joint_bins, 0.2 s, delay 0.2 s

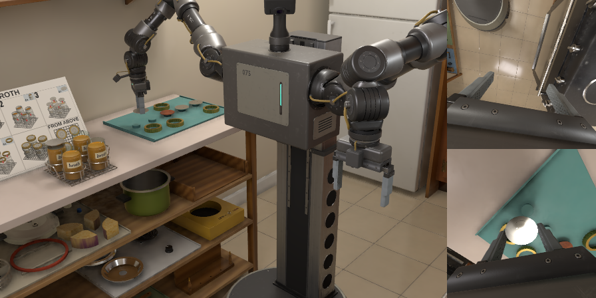R joints 25 131 -76 113 -37 19 -66, 115 -687 96, 0 0 -100, -45 -89 0, 64. L joints -10 125 11 117 -72 30 128, 375 510 228, 0 0 -100, 0 100 0, 110. Torso joints 690. Base. Camera 1330 1070 801, -64 -67 -39, -71 70 -4

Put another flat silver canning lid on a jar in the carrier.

112 120 166 132 115 127 151 144 128 128 128 128 128 128 128 255 128 128 128 128
